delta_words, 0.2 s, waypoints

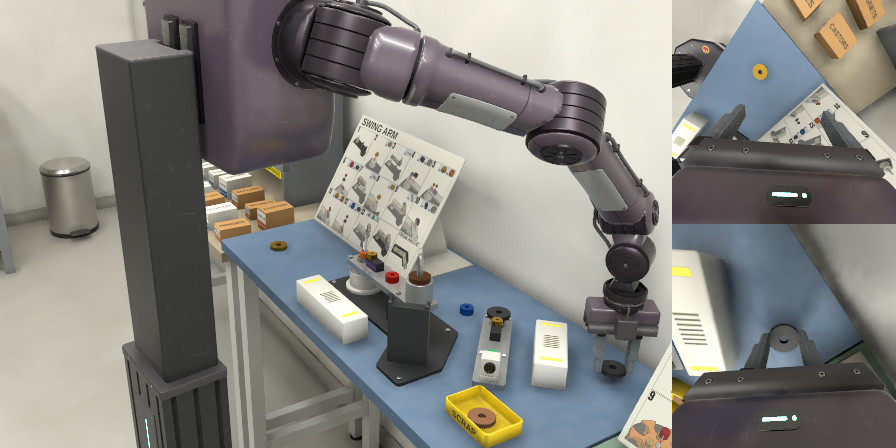R 473 738 1072, 1 100 0, 99 -1 -13, 41. L -95 563 1677, 0 100 0, 36 0 93, 110. Base. Camera 772, 0 40 92, 100 1 0

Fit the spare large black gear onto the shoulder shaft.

R left 19 up 38 away 14 tipaway 0 close 10 L up 1 near 1 B500500500
